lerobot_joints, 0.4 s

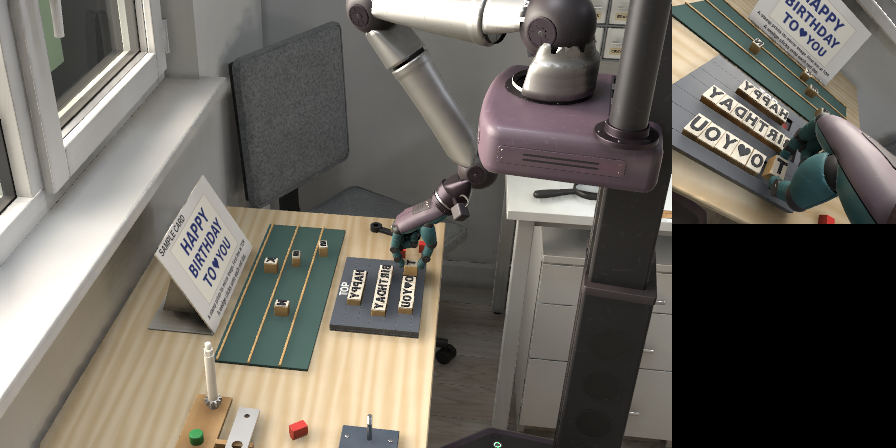R joints 21 96 -8 122 -25 -74 -11, 281 -59 47, 0 0 -100, 99 14 0, 11, tips 15 29 124, 15 65 125, 6 45 63, -10 42 56, -22 42 51. Torso joints 914. Base. Camera 11 1352 986, 25 -82 -51, -96 -29 0
{"j1.pos": 21.4, "j2.pos": 95.8, "j3.pos": -8.4, "j4.pos": 121.8, "j5.pos": -24.7, "j6.pos": -74.4, "j7.pos": -11.5, "grip.pos": 11, "thumb_x.pos": 15.1, "thumb_y.pos": 29.4, "thumb_z.pos": 123.8, "index_x.pos": 15.0, "index_y.pos": 65.1, "index_z.pos": 124.8, "middle_x.pos": 6.5, "middle_y.pos": 44.7, "middle_z.pos": 63.0, "ring_x.pos": -10.4, "ring_y.pos": 42.1, "ring_z.pos": 56.1, "little_x.pos": -22.0, "little_y.pos": 41.6, "little_z.pos": 50.9, "t1.pos": 914.2, "forward.pos": 0.0, "left.pos": 0.0, "turn_left.pos": 0.0}

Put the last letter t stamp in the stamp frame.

{"j1.pos": 21.4, "j2.pos": 97.2, "j3.pos": -8.2, "j4.pos": 120.3, "j5.pos": -24.5, "j6.pos": -74.2, "j7.pos": -11.5, "grip.pos": 0, "thumb_x.pos": 16.1, "thumb_y.pos": 43.0, "thumb_z.pos": 119.9, "index_x.pos": 16.7, "index_y.pos": 52.2, "index_z.pos": 121.0, "middle_x.pos": 6.4, "middle_y.pos": 44.2, "middle_z.pos": 63.7, "ring_x.pos": -10.6, "ring_y.pos": 42.3, "ring_z.pos": 56.0, "little_x.pos": -21.4, "little_y.pos": 41.2, "little_z.pos": 51.1, "t1.pos": 914.2, "forward.pos": -0.1, "left.pos": 0.2, "turn_left.pos": 0.0}
